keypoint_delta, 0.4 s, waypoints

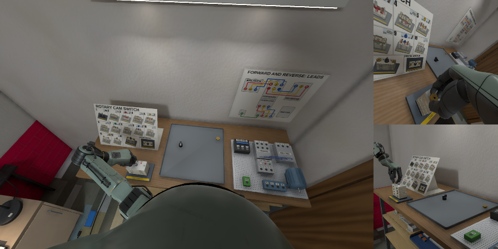R -345 841 368, 0 100 1, 92 -1 40, 15, tips 19 39 148, 31 73 150, 7 73 150, -14 52 68. Base. Camera 952, 0 79 61, 100 0 0

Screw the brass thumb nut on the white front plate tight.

R500500500496500497504500501t500498500i500502500m500502500r500500500 B500500500
